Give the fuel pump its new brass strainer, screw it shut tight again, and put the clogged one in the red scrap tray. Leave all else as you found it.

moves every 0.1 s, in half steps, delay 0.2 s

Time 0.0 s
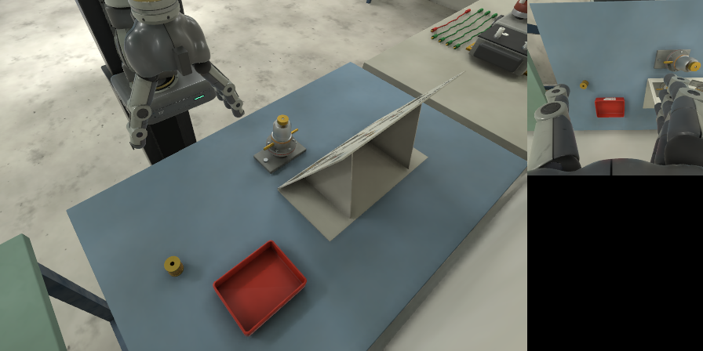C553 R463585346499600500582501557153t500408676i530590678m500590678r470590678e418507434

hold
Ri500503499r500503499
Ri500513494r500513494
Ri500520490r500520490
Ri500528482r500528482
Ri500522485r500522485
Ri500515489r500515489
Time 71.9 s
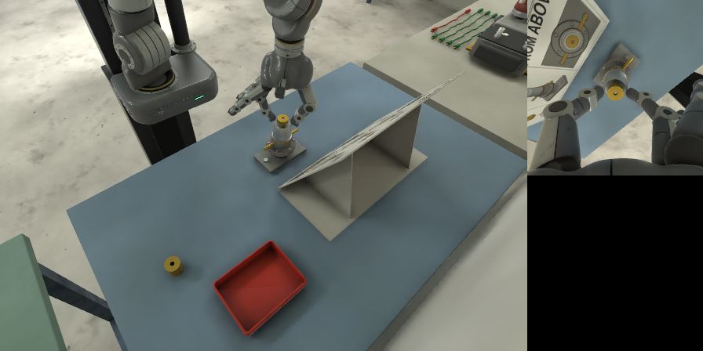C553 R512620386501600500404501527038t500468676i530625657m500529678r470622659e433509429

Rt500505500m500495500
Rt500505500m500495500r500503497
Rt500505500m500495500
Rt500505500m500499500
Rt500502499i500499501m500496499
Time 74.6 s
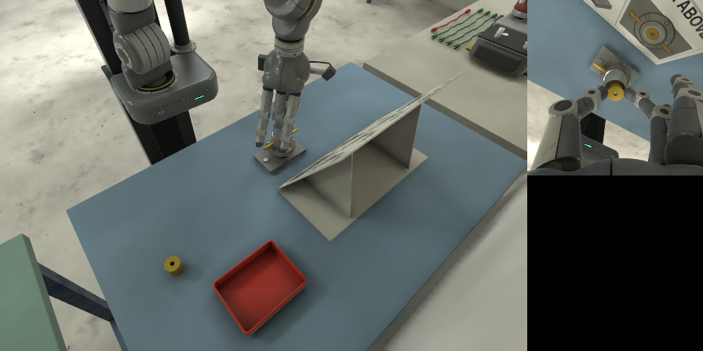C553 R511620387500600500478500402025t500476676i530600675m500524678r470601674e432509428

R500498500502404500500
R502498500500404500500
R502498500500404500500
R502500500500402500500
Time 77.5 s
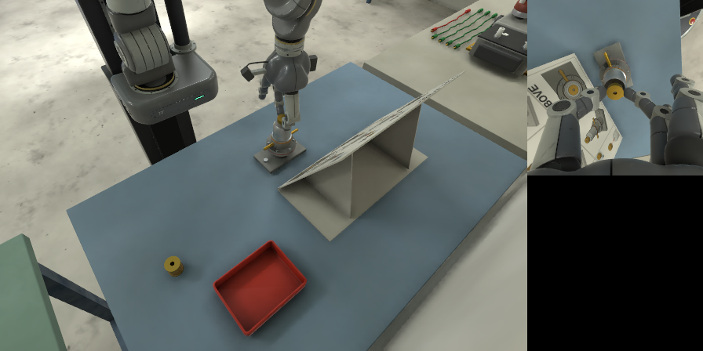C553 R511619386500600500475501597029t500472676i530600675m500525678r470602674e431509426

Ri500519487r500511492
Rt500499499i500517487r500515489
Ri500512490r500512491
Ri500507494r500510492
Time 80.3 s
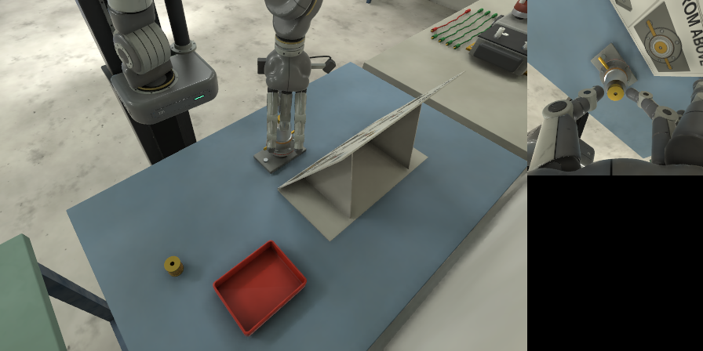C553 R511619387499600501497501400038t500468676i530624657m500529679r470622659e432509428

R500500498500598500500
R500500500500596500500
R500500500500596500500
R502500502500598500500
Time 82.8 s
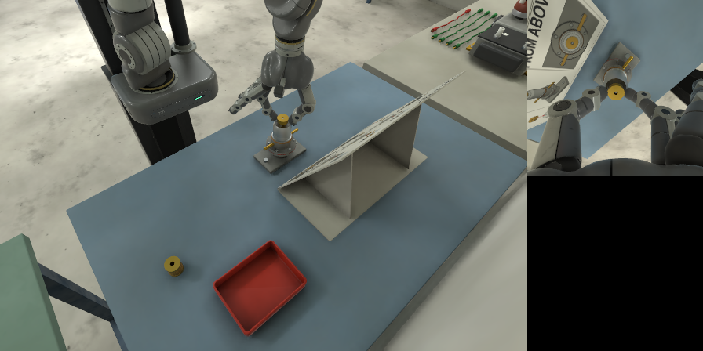C553 R512620387501600500405501530027t500475676i530623658m500525678r470620661e433509429

Ri500492506
Ri500492506r500495503
Ri500493505m500494499r500494504
R500498500500488500500t500504499i500492505r500494504
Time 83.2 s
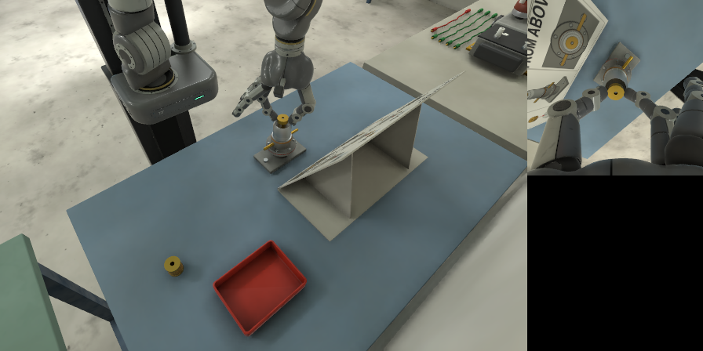C553 R512620387501600500405501530027t500475675i530614665m500525678r470616664e433509429

R500500500500466500500r500493505
R500500500500442500500i500494503m500493498r500493504
R500500498500420500500t500505498i500494503m500491497r500494504
R500498498500408500500t500506498i500493504m500490497r500495503
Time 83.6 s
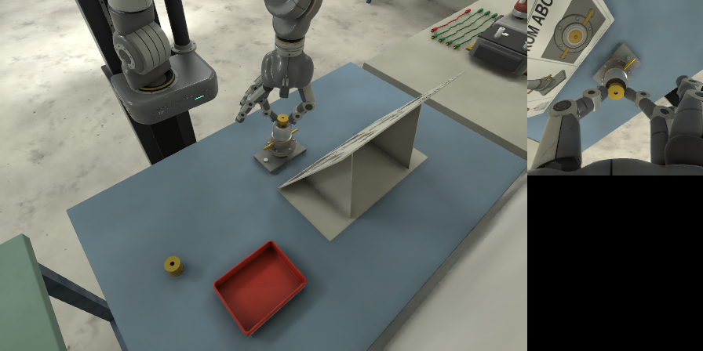C553 R512620387501600500401501512026t500476675i530606670m500525678r470608670e433509429

R500498500500402500500i500493504m500489496r500494503
R500498500500402500500t500506498i500494503r500496502
R500498500500402500500m500489496r500496502
R500498500500402500500i500497501m500489497r500496502
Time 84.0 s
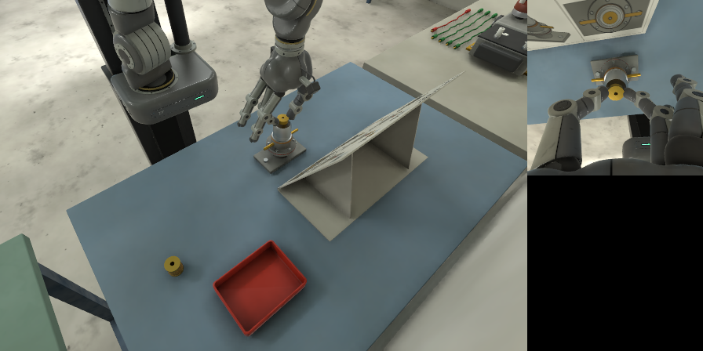C553 R512620387500600500417501445024t500477675i530598675m500524678r470601674e432509429

R500498500500404500500t500506498
R500498500500404500500
R500498500500402500500
R500498500500402500500r500498501
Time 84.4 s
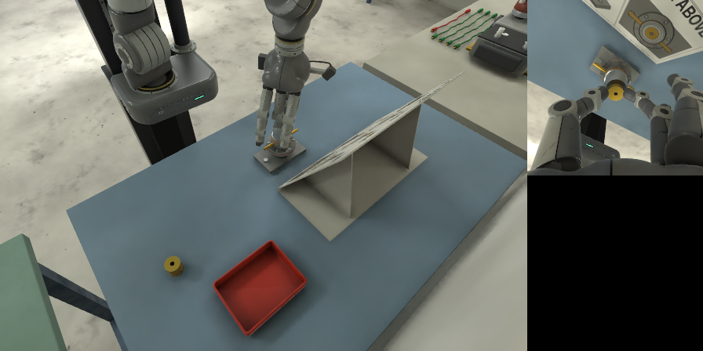C553 R511619387500600500477500403024t500477675i530595676m500523678r470597676e432509429

R500498500500402500500
R500498500502402500500
R502498500502402500500
R502498500500404500500
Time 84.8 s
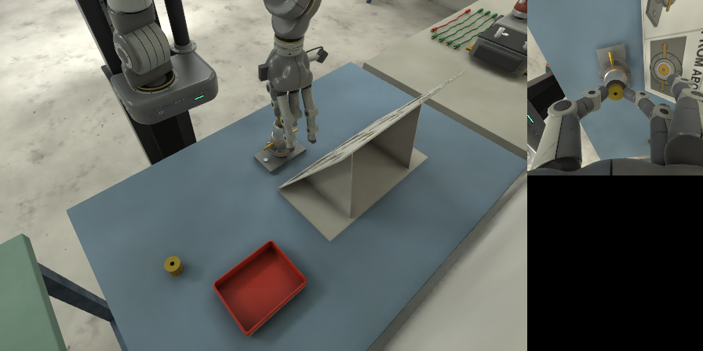C553 R511619387500600500550500413024t500476675i530595676m500523678r470595676e432509428

R500498500500404500500
R500498502500402500500
R502498500500402500500
R502498500500402500500
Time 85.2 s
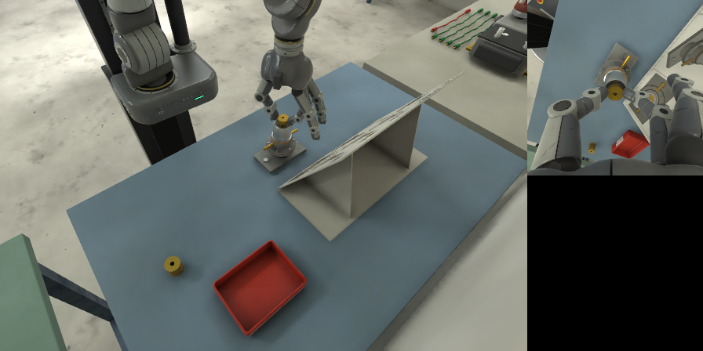C553 R511619387499600500596501470023t500476675i530595676m500522678r470595677e431509428

R502498502500402500500
R502498502500404500500
R500498502500404500500
R500498500500402500500
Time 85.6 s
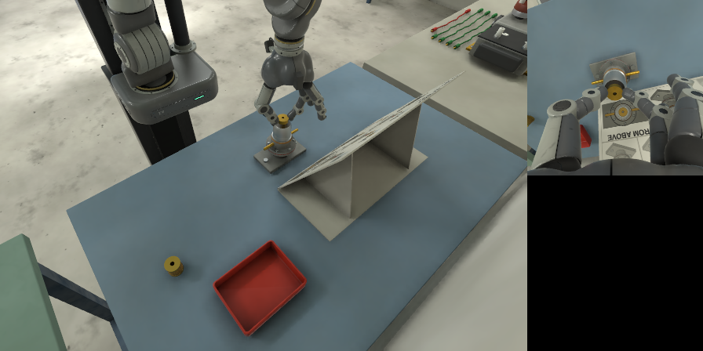C553 R511619387500600500590501544023t500475675i530595676m500522678r470595677e431509427

R502498500500402500500
R502498500500402500500
R502498500500402500500
R502498502498404500500e494500492
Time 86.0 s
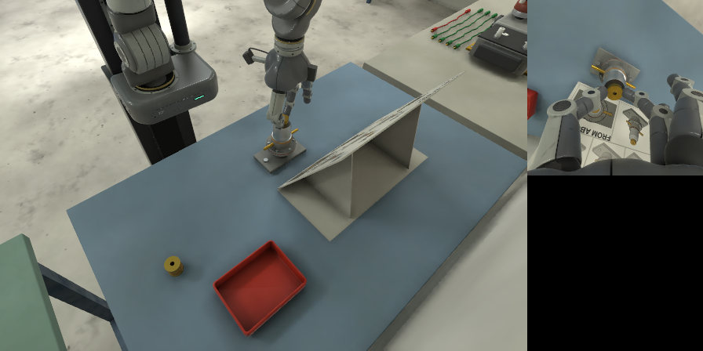C553 R511619386500600500535500594023t500475675i530595676m500522678r470595677e431509427

R500498502498410500500
R500498500500426500500
R502498502500448500500
R502498502500474500500
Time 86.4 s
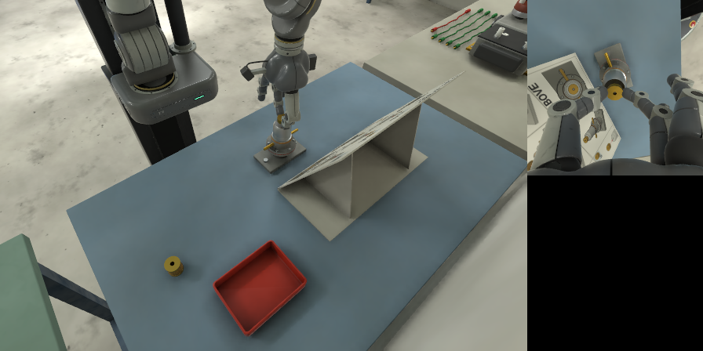C553 R511619386500600499466501594023t500475675i530595676m500522678r470595677e430509426

hold
hold
hold
hold
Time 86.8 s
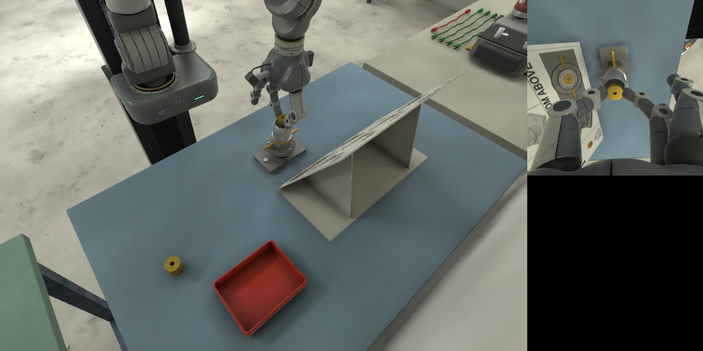C553 R511619386500600499450501587023t500475675i530595676m500522678r470595677e430509425

Rt500505498m500494498
Rt500501500m500499500
Rt500499500m500501500
Rt500497500m500502500
Rt500496500m500503500
Rt500496500m500504500
Ri500505498m500504500r500505497
Rt500498500i500517491r500517491
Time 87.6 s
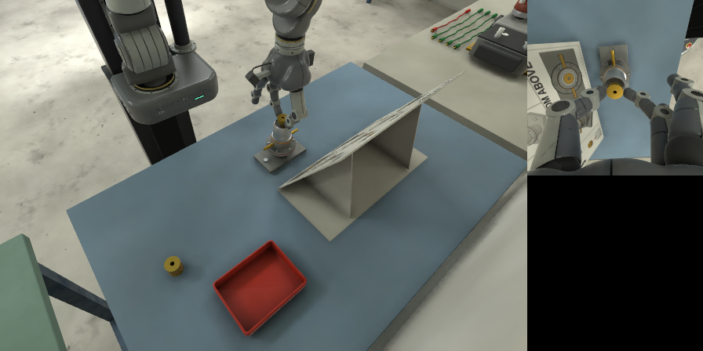C553 R512619387500600499450501587029t500472676i530595676m500525678r470595677e430509425

Rt500498500i500520489m500502500r500521487
Ri500519488r500520487
Ri500515489r500512490
Ri500510492r500510492
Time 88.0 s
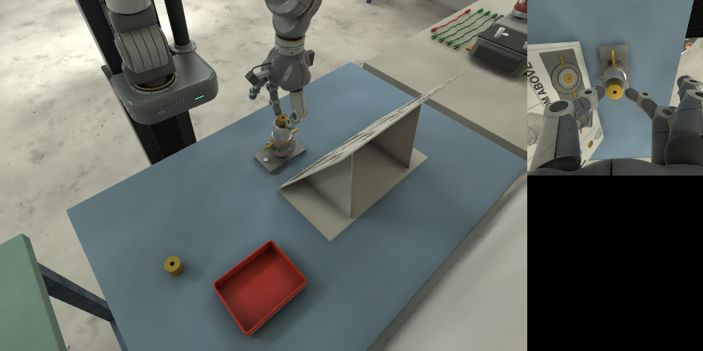C553 R511619387500600499450501587035t500470676i530608669m500528678r470610669e430509425

R500500498500506500500i500507494r500508493
R500500498500526500500r500508493
R500500500500550500500r500504496
R498500500500574500500
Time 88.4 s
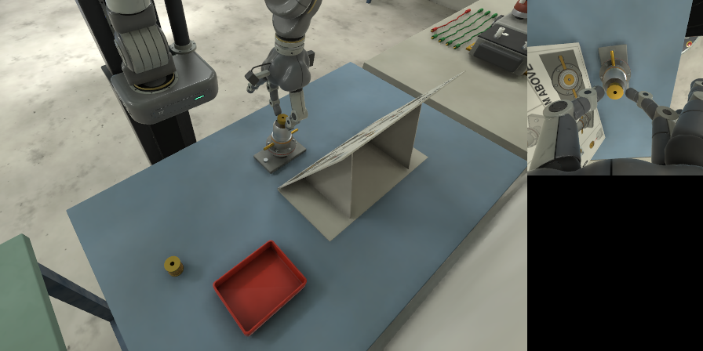C553 R511619386500600499452501588037t500469676i530623659m500529678r470621661e430509425

R498500500500592500500
R498500500500598500500
R500500500500598500500
R500500500500596500500
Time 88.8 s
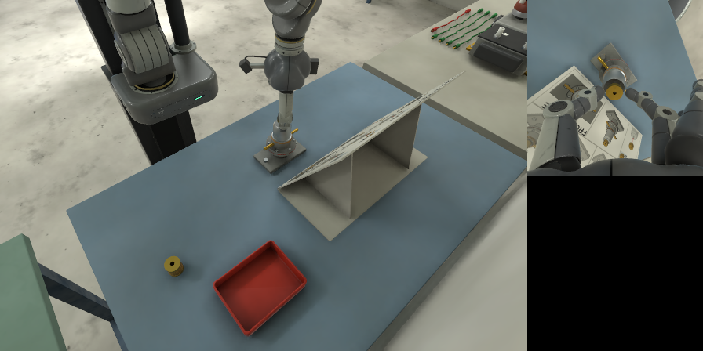C553 R511619386500600499513501599037t500469676i530624657m500529678r470624657e430509426

R500500500500596500500
R500500500500596498500
R500500500500598498500
R498500500500598500500
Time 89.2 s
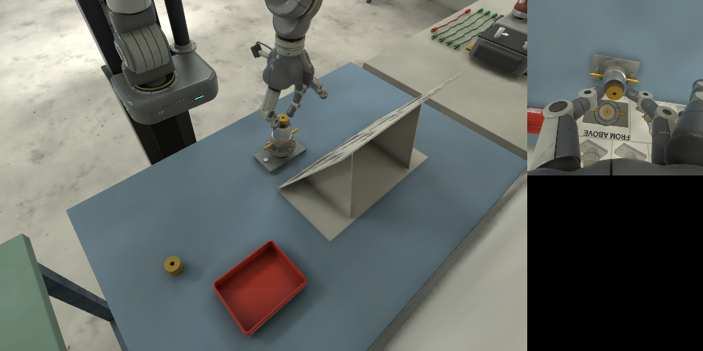C553 R511619387499600499577501564037t500469676i530624657m500529678r470624657e431509426

R500500500500596500500
R500500500500596500500
R498498500500598500500
R498498500500596500500
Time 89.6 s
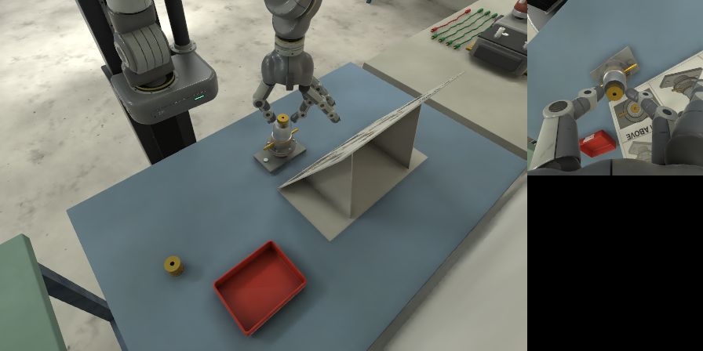C553 R511619387499600500600501493037t500469676i530624657m500529678r470624657e431509427

R500500500500596500500
R500500500500598498500
R500500500500598498500
R498500500500596500500
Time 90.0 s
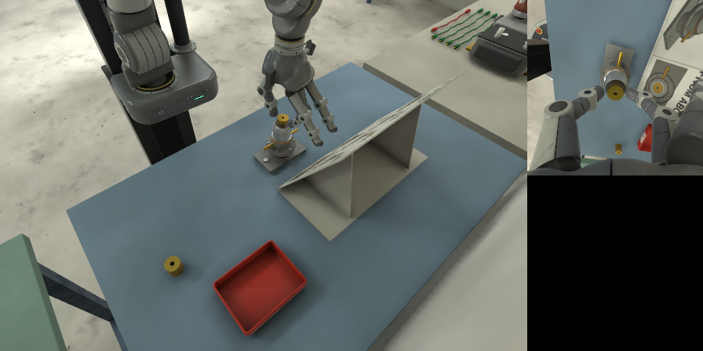C553 R511619387499600500575501434037t500469676i530624657m500529678r470624657e431509427

R500502502500596500500
R500502500500596500500
R500500500500596500500
R500500500500598500500
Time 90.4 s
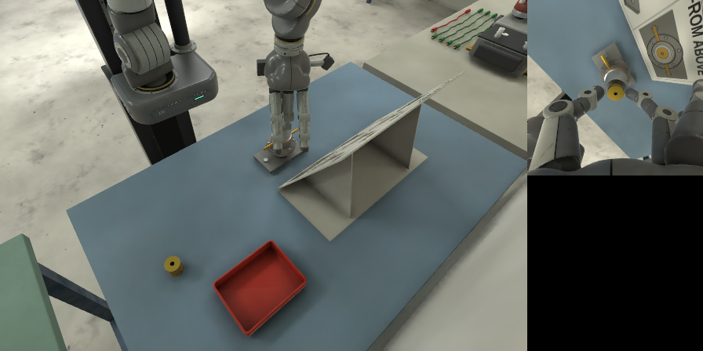C553 R511619387500600501509501400037t500469676i530624657m500529678r470624657e431509428

R500500500500598500500
R500498500500596500500
R500498500500596500500
R500500500500596500500
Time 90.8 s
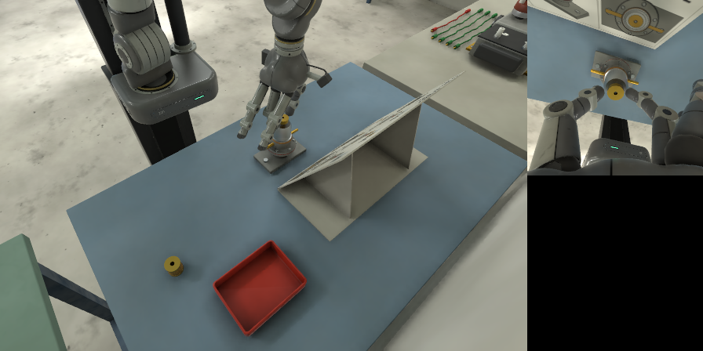C553 R511619387500600501431501427037t500469676i530624657m500529678r470624657e432509428

R500502500498598500500
R498502498498596500500
R500500500500578500500
R500498500500558500500
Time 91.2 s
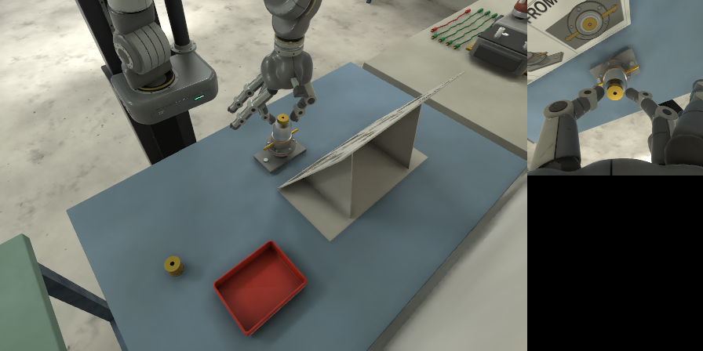C553 R511619387500600500400500494037t500469676i530624657m500529678r470624657e432509429

R500500500500532500500
hold
hold
Rt500503500m500496500
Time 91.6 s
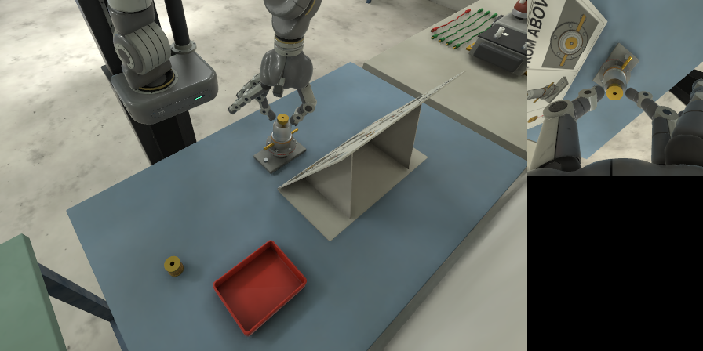C553 R511619386501600500405501530037t500469676i530624657m500529678r470624657e432509429

Rt500505500m500495500
Rm500495500
Rt500505500m500495500
Rt500505500m500495500
Rt500500501m500495500
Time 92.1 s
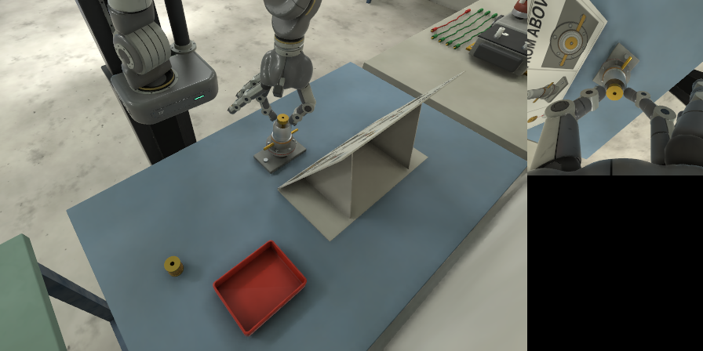C553 R511619386501600500405501530029t500472676i530624657m500525678r470624657e432509429

Rt500501499m500497499
Rt500504498i500497503m500493497r500496503
Rt500508497i500493506m500489496r500493506
Rm500489496r500492506
Rt500508498i500492506m500489496r500492506
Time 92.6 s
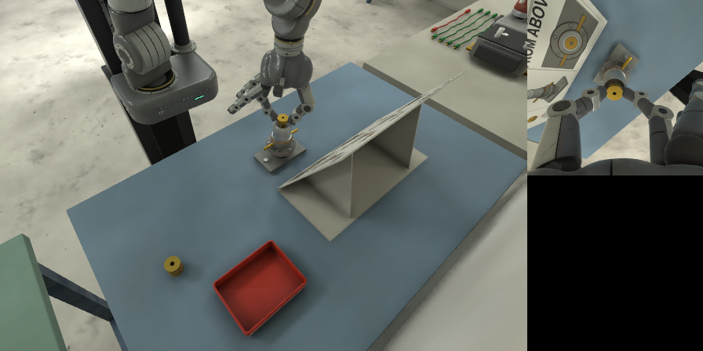C553 R511619386500600500405501530024t500474676i530624658m500522678r470623658e432509429

Ri500492506r500492506
Ri500492506r500492505
Ri500492505r500492505
Ri500492505r500492505
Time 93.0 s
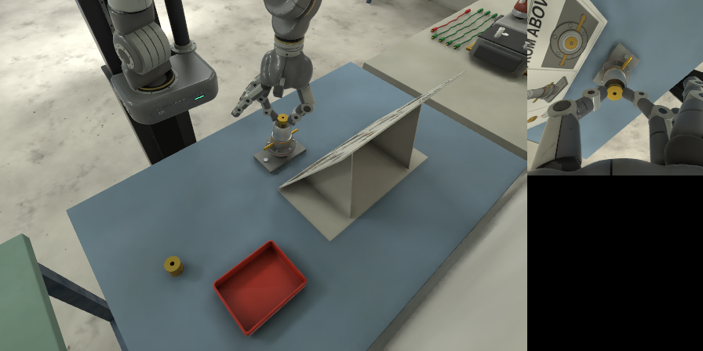C553 R511619386500600500404501530023t500475676i530615665m500521678r470614665e432509429

R500498500500498500500i500492505r500492504
R500500500500482500500i500492505r500493504
R500500500500458500500i500492504r500493504
R500500500500432500500
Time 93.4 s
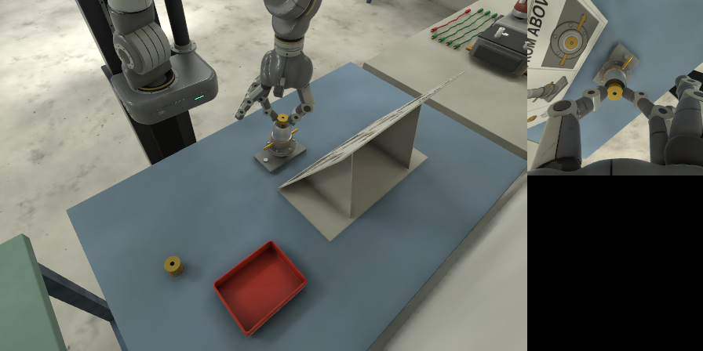C553 R511619386500600500404500527023t500475676i530605672m500521678r470603671e432509429

R500500500500412500500r500495503
R500500500500404500500i500496501m500488496r500495502
R500498500500404500500
R500498500500402500500
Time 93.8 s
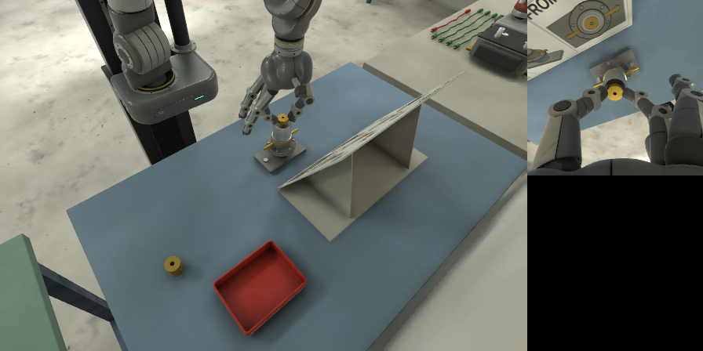C553 R511619387500600500402500481023t500475676i530598675m500522678r470598674e432509429

R500500500500402500500
R500500502500402500500
R500498502502402500500
R500500502502404500500
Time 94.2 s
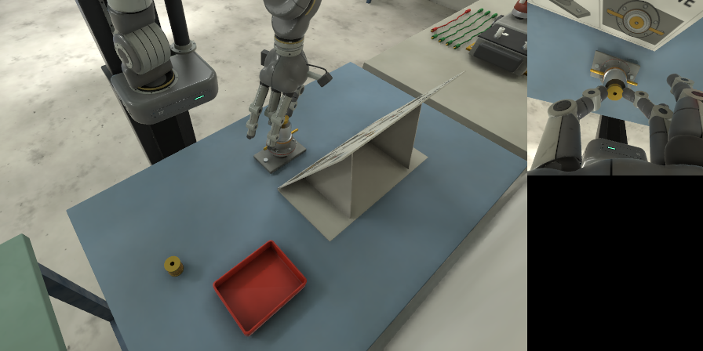C553 R511619387500600500449500414023t500476676i530594676m500522678r470594676e432509428

R500500502500404500500
R500500502500402500500
R502500502500402500500
R502498502500402500500
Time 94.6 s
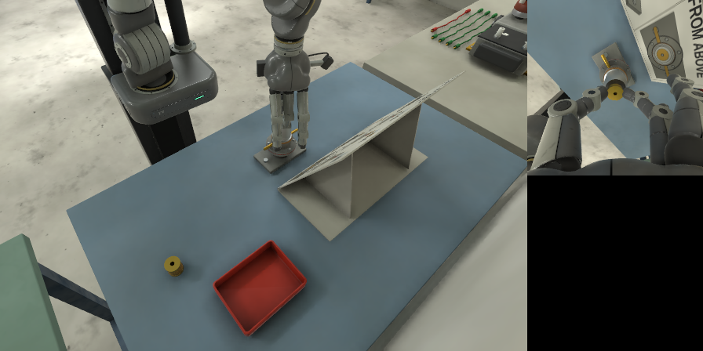C553 R511619387500600500521500402023t500476676i530594676m500522678r470594676e431509428

R500498502500402500500
R500500502500402500500
R500500502500404500500
R500498502500404502500
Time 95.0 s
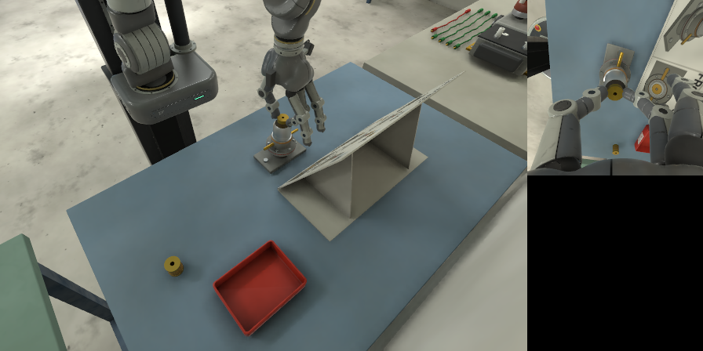C553 R511619387500600500583500444023t500476676i530594676m500522678r470594676e431509428

R500498502500402502500
R500498502500402500500
R500498502500404500500
R500498502500404500500
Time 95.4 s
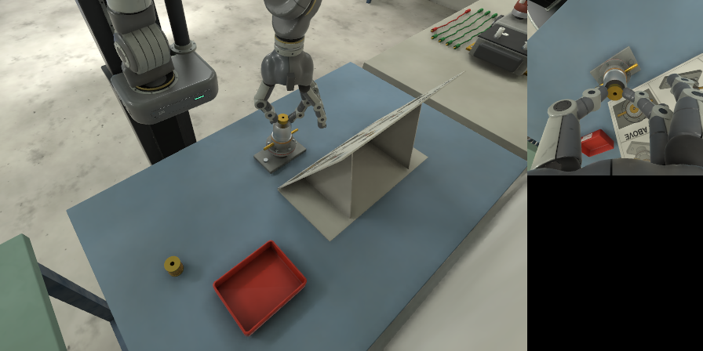C553 R511619387499600499599501515023t500476676i530594676m500522678r470594676e431509427

R498498502500402502500
R498498502500402502500
R498498500500404500500
R498498500500402500500
